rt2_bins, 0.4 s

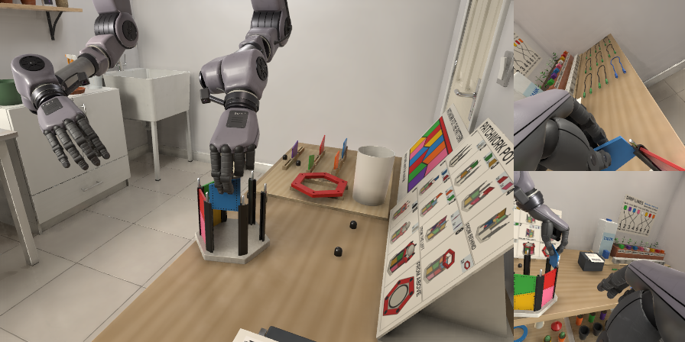R 349 12 182, -16 43 -89, 63 73 24, 96, tips 15 -12 123, 26 105 124, 5 106 125, -16 106 122, -40 102 103. L 338 298 163, 7 3 -100, -97 -21 -7, 0, tips 14 -40 124, 21 -54 125, 5 -54 125, -12 -42 56, -28 -40 51. Base. Camera 829 550 426, -86 -34 -39, -37 93 2

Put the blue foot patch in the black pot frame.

0 128 128 128 128 128 128 0 128 128 128 128 128 128 128 128 128 128 128 128 128 128 128 128 128 121 127 128 128 255 128 128 128 128 128 128 128 128 128 128 128 128 128 128 128 128 128 128
